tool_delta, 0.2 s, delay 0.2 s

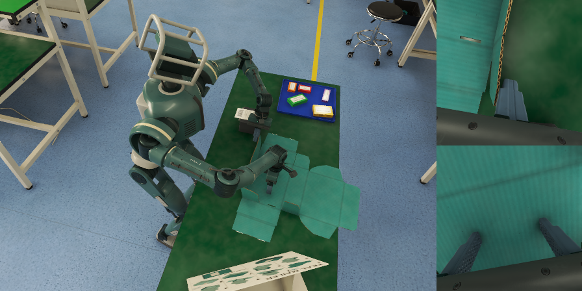R 277 1200 818, 3 100 -1, -35 0 -93, 90. L 219 1171 1064, -12 94 -32, -93 0 36, 0. Base. Camera 1215, 2 76 65, 100 -3 0

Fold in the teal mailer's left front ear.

R499500514500500500501 L505434487500500500501 B500500500
